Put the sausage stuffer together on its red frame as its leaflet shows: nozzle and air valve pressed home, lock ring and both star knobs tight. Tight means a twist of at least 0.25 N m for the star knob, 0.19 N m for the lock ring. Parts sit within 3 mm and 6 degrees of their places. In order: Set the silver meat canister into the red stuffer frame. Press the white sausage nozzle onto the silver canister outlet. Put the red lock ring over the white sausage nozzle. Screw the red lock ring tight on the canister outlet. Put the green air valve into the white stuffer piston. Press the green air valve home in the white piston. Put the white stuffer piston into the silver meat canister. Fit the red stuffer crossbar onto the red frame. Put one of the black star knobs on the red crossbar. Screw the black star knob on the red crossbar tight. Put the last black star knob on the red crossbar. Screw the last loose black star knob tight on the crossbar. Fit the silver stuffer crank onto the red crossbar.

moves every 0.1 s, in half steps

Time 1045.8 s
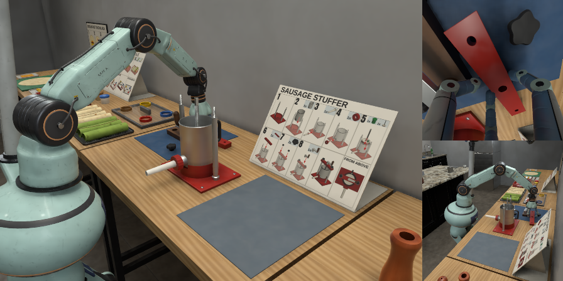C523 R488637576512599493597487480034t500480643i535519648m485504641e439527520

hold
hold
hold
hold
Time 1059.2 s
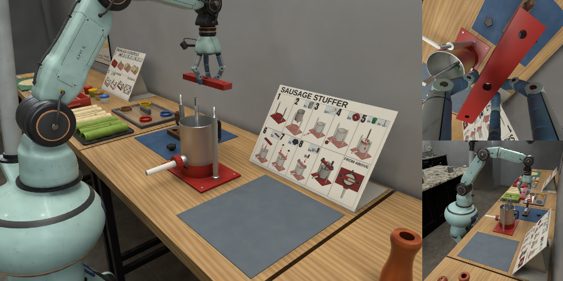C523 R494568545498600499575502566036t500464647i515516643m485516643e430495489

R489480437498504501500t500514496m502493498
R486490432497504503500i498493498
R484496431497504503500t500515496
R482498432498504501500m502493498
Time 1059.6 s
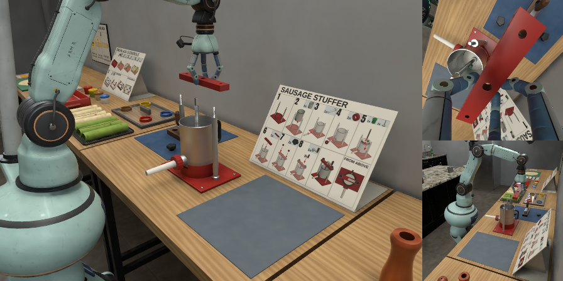C523 R491566531497600498577504564036t500465647i514516642m486516643e424489480

R481498434498504501500
R484500439498504501500
R487504444t500513496i499494499m501493498
R490506456499502502500
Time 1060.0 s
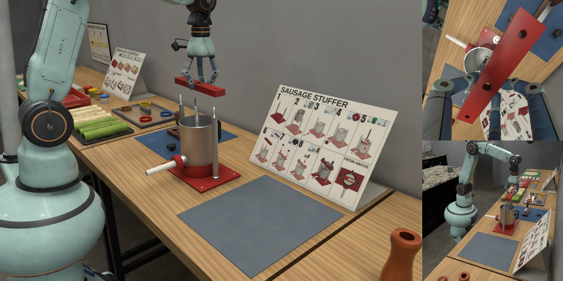C523 R488567517497600498578504562036t500465647i514516642m486516643e418485474

R491504466t500512497i500495500m500494499
R494504476
R496502486
R498502493
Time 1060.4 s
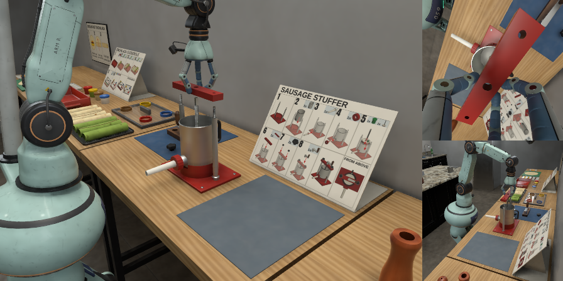C523 R486569512496600498579505561036t500465647i515516643m486516643e416484471

R499498498t500511497i501495499m499495499
Rt500510497i502496500m498496500
Rt500509497
R500498500i503496500m498496500
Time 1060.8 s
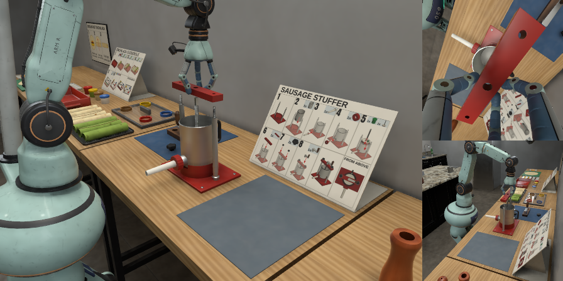C523 R486569511496600498579505561037t500465647i515516643m485516643e416484471

R498502499501500498500i501496499
R498506499501500496500t500511497i501493499m498493499
R498506499504500495500t500512496i499492498m501492498
R499504498504500495500t500513496i498492498m502492498
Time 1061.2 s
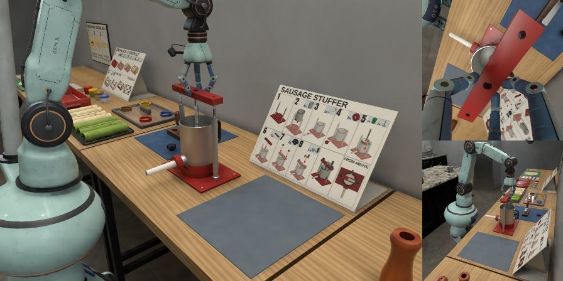C523 R486570511498600499579502561038t500465647i516516643m484516643e415484471

R499502498t500514496
R500502500i497492498m503492498
R502502501i498492498m502492498
R500502500
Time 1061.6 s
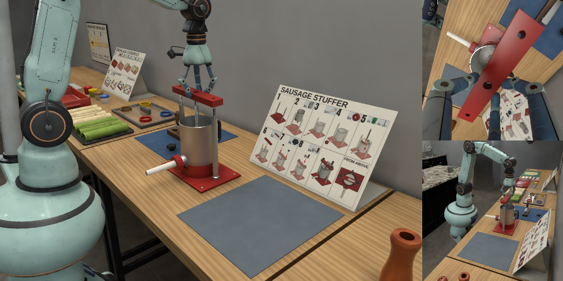C523 R486571511499600500579501561037t500465647i516516643m484516643e414483470

R500504500m501493498
R500504500
R501504498t500513496i499493499m501493499
R499504498
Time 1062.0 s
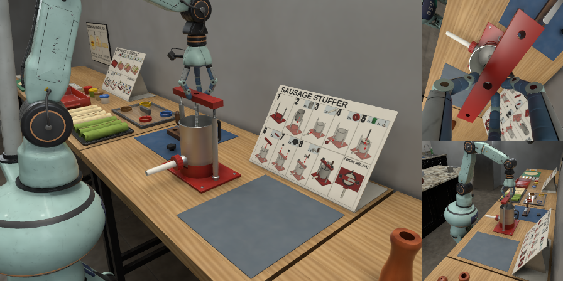C523 R486573511500600500579500561038t500465647i516516643m484516643e415484470

R498504499
R498504499i499493498
R500504500
R501502498
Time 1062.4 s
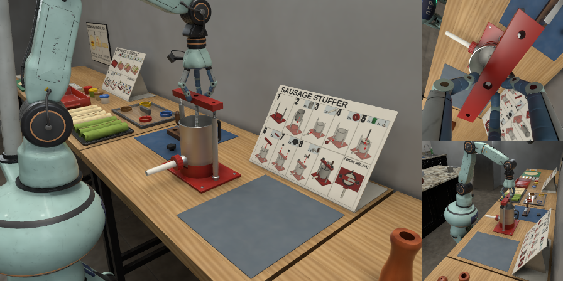C523 R486574511499600500579501561038t500465647i516516644m484516644e415484471

R500504500
R500506500
R500506500
R500506500
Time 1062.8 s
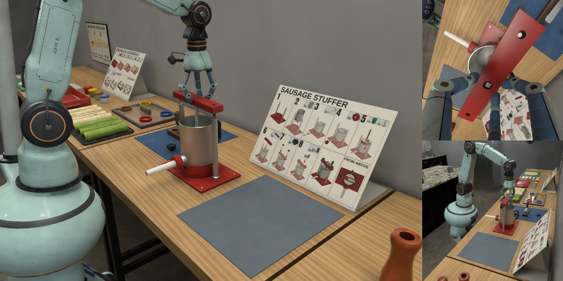C523 R486576511500600500579501561038t500465647i516516643m484516644e415484471

R498506499
R498506499
R500506500
R500506500
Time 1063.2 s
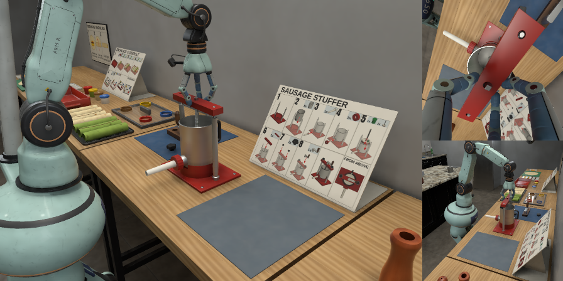C523 R486578511500600500579501561038t500465647i516516643m484516644e416484471

R500506500
R501506498
R501506498
R500508500
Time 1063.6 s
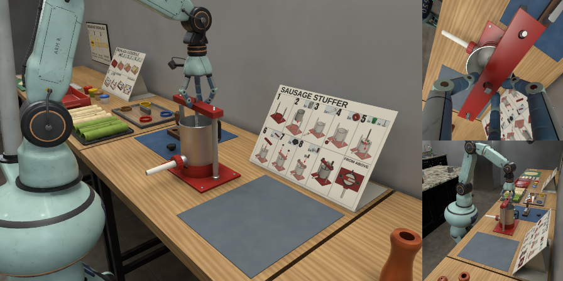C523 R486580511499600500579501561038t500465647i516516643m484516644e416484472

R500508500
R500506500
R500504500
R500506500
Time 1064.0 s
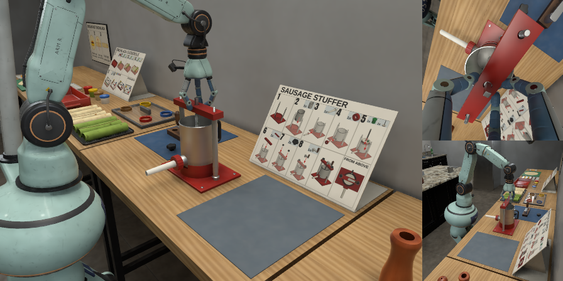C523 R486582511500600500579501561038t500465647i516516643m484516644e417485472

R500504500
R500496500
hold
hold
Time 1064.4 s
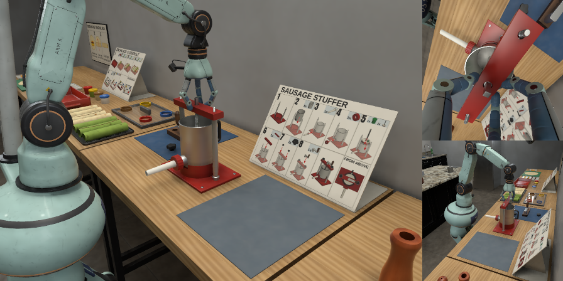C523 R487582511499600500579501561038t500465647i516516643m484516644e417485472

hold
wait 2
R500500500t500507498i499496499m501496499
Rt500501500i500499500m500499500
Rt500498500i502501500m498501500
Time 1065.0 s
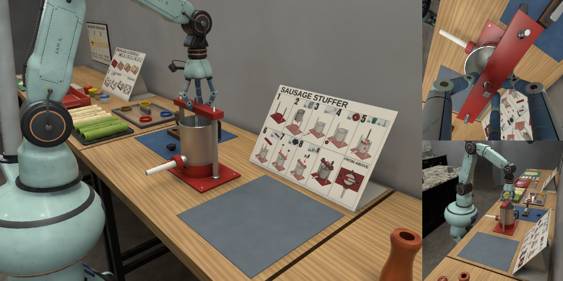C523 R487582511500600500579501561038t500465647i516517643m484517644e417485472

Rt500496500i504502500m496502500
Rt500491499i513505501m486506501
Rt500490499i519506502m481507502
Rt500496500i516504503m484504503
